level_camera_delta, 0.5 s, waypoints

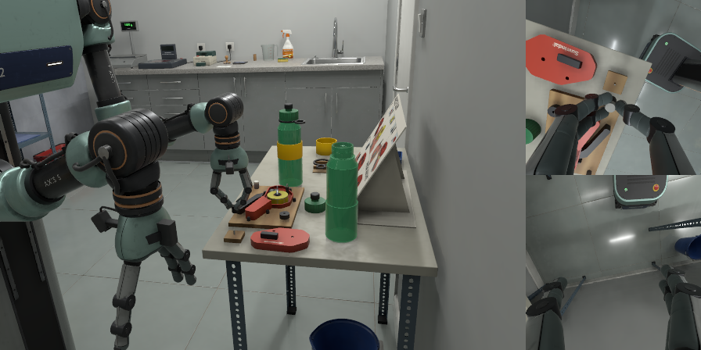R -167 373 498, 0 100 0, 37 0 93, 126, tips 0 -75 146, 12 74 147, -12 74 147. L -96 442 978, 1 100 0, -100 1 -4, 5, tips 0 11 145, 12 -10 146, -12 -13 146. Base. Camera 536, -2 36 93, 100 5 0

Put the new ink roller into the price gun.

R500500501500500500500 L580494682501499496495t500493497i500505498m500508497 B500500500
